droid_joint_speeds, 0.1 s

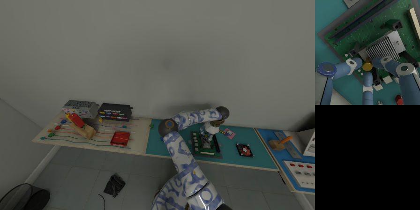R joints -55 84 -89 107 85 87 172, 510 26 58, 0 0 -100, -72 69 0, 22, tips 0 -19 146, 16 9 147, -16 9 147. Torso joints 579. Base. Head 25 45. Camera 14 186 754, 64 30 -71, 42 -91 0

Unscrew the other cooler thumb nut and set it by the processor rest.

[0.00, -0.02, 0.00, 0.00, -0.02, -0.01, 0.01, 0.85, 0.000, 0.000, 0.000, 0.000, 0.000, 0.000, 0.000, 0.000, 0.000, -0.004, 0.000, 0.000, 0.00, 0.00, 0.00]
